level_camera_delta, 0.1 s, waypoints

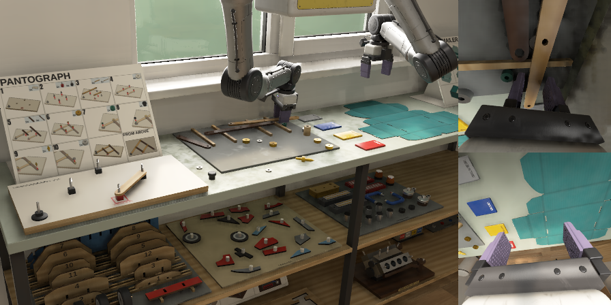R 548 410 1808, 0 100 0, 87 0 50, 94. L 205 568 1748, -6 99 14, -35 -15 92, 35. Base. Camera 600, 1 38 93, 100 -2 0

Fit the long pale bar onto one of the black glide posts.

R500500500500500500500 L500500500500500500465 B500500500
